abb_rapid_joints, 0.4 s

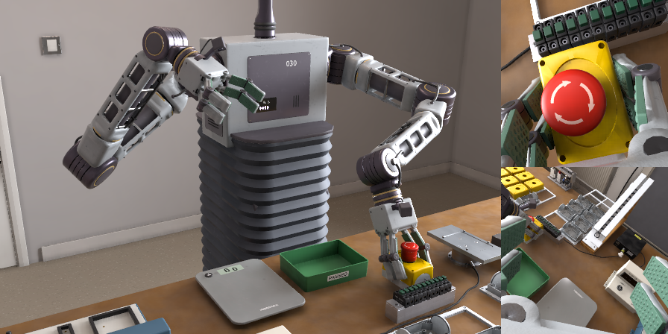R joints 10 55 27 136 -102 81 6, 499 -319 405, 76 41 -50, 49 -87 2, 112. L joints 78 18 -94 84 49 -71 -105, 684 -11 52, 51 1 -86, 2 -100 0, 64. Torso joints 305. Camera 1443 -804 640, -84 44 -32, 47 88 -1
T_ROB_R: MoveAbsJ [10.0,54.9,27.0,136.5,-101.7,81.0,6.1], vmax, fine, tool0;
T_ROB_R: g_MoveTo 111.9;
T_ROB_L: MoveAbsJ [77.7,18.3,-94.2,83.6,48.7,-70.7,-104.9], vmax, fine, tool0;
T_ROB_L: g_MoveTo 63.9;
Set_torso [305.0];

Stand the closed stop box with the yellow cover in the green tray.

T_ROB_R: MoveAbsJ [9.9,54.9,27.0,136.5,-101.7,81.0,6.1], vmax, fine, tool0;
T_ROB_L: MoveAbsJ [80.6,17.7,-91.9,89.9,50.6,-77.2,-102.4], vmax, fine, tool0;
T_ROB_L: g_MoveTo 52.7;
